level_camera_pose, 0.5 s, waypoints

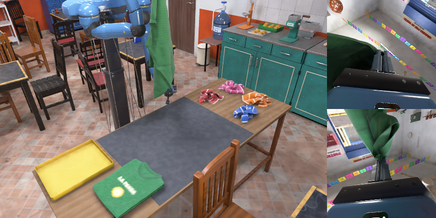R -63 132 1471, 87 0 -50, 50 0 87, 5. L 18 767 1392, 5 -61 -79, 100 0 7, 7. Base. Camera 1981, -2 56 83, 100 3 0
R484533618587500450550500587005 L504692598505439421600500507007 B500500500

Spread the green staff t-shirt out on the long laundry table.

R484536615587500450550501587004 L516684597515439422598501519007
